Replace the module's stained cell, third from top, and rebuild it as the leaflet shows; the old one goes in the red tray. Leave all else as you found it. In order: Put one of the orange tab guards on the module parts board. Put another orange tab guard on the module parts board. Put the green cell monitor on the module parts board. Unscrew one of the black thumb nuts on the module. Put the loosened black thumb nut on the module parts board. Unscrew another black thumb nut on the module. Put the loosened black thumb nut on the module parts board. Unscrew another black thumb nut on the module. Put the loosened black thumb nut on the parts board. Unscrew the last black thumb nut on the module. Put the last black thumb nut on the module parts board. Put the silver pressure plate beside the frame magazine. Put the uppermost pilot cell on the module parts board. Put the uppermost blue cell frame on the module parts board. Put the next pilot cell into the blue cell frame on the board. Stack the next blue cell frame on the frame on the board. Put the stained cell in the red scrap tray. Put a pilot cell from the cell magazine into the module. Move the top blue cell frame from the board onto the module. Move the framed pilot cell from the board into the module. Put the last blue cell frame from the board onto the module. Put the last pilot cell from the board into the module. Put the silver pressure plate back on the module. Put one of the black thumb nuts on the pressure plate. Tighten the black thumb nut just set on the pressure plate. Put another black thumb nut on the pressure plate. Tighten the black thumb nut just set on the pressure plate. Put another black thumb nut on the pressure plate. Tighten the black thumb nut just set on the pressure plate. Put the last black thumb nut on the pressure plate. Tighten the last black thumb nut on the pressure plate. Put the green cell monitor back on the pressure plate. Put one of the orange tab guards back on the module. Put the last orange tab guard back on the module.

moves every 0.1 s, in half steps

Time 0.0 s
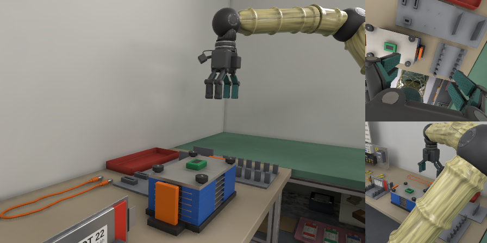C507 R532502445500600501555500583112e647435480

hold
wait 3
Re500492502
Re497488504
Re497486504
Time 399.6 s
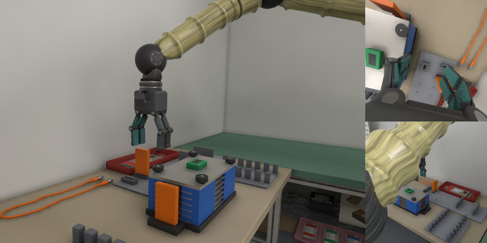C507 R477534424501600500415501552080e570413467

R472510605500502502500
R472508596
R477510585
R480510567502500500500
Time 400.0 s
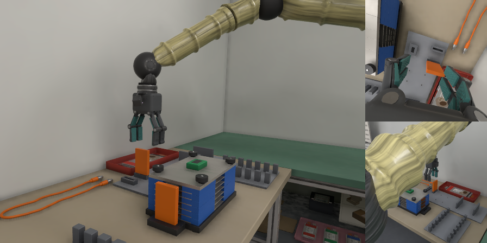C507 R471536446500600499415501553080e572420475

R485508552e505522517
R491506535
R496502522
hold
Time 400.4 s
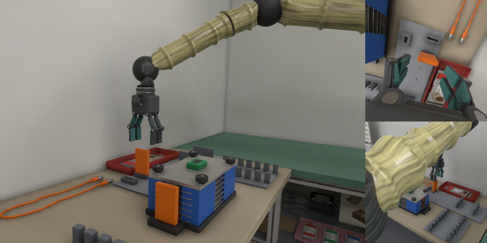C507 R469538454500600499415501553080e572424478

hold
hold
hold
R500500500
hold
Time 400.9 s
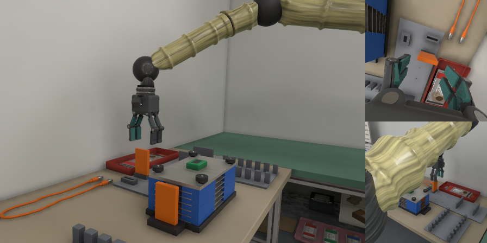C507 R469538455500600500415500553080e572424478

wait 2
R500500498
R500508498500502500500
R498518498
R498532498
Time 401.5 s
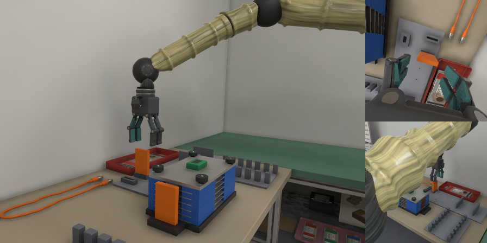C507 R469540454500600500415500553080e572425477

R500544498
R500546500
R500538500
R502528500
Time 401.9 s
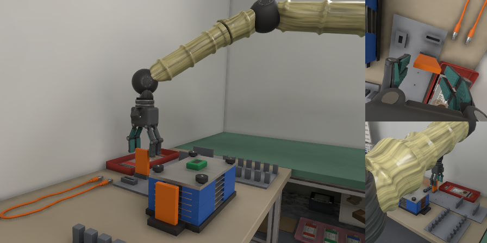C507 R468549454500600500415500553080e570431476

R502518500
hold
hold
R500498498500500500466
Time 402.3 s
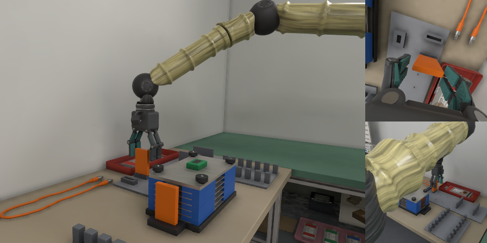C507 R469551454500600500415500553080e570432476

R500500498
hold
R500500500
hold
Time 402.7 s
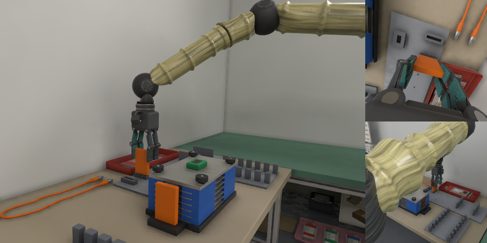C507 R469551454500600500415500553055e570432476

hold
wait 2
R500490500
R500478498e505488505
R507462497e510474510
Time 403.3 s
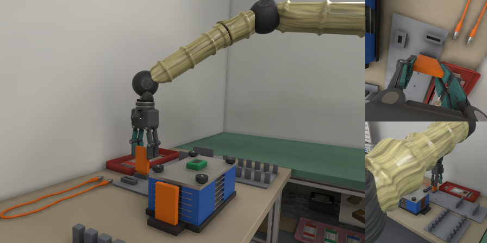C507 R468549454500600500415500553055e570431476

R519450498e517460518
R538438495
R559434492
R573430491
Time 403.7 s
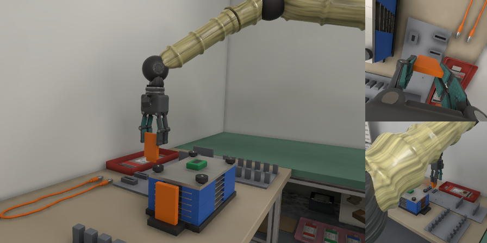C507 R478535453499600500415499553055e576417481

R580432488500498498500e552420535
R586434487e556424536
R588440487
R590448488
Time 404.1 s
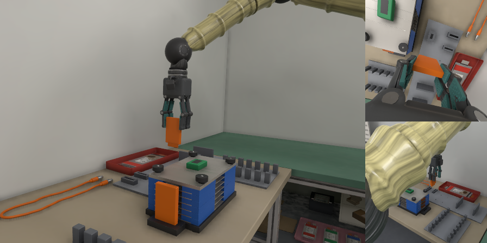C507 R497522451499600501415499553055e588400489

R593456486498498498500
R593474484e554454527
R591494486e544470525
R582522490e527484516
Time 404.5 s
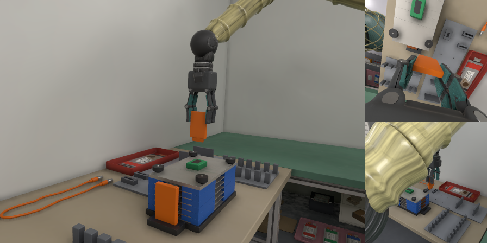C507 R517518448499600500414499552055e600388494

R569544490e513496509
R557564489e495512503
R549578492500498498500
R537578491
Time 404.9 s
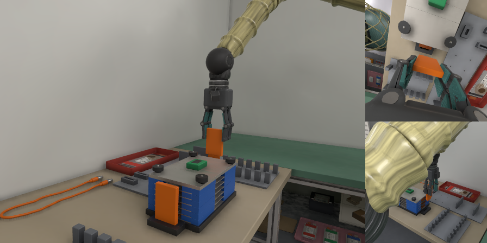C507 R529533446500600500414500551055e600390495

R524566491
R513550486e475524491
R504536482
R495524485
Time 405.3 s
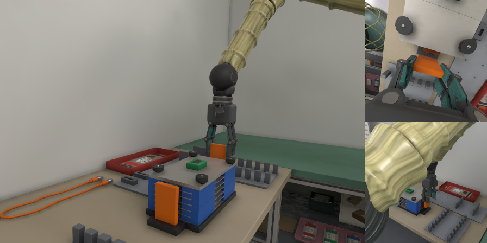C507 R531543444500600500414500551055e594395492

R494514489
R497506493
hold
hold
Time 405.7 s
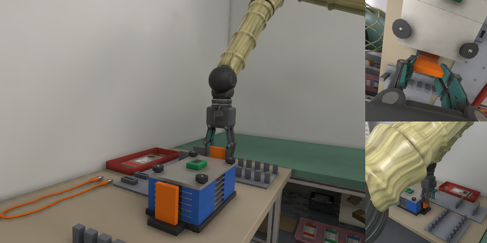C507 R530545442500600500414500551055e592396490

hold
hold
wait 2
R497508495
R495516493
